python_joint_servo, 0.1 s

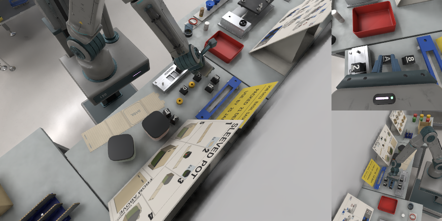R joints -23 22 9 123 71 33 59, 415 354 37, 0 66 -75, 100 0 0, 23. Torso joints 430. Camera 676 -112 670, -31 27 -91, 65 76 1
arm.servo_j([-0.398, 0.389, 0.151, 2.138, 1.237, 0.584, 1.038])
arm.gripper.move(0.023)
torso.move(0.430)

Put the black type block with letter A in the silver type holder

arm.servo_j([-0.404, 0.372, 0.145, 2.134, 1.213, 0.594, 1.071])
arm.gripper.move(0.000)
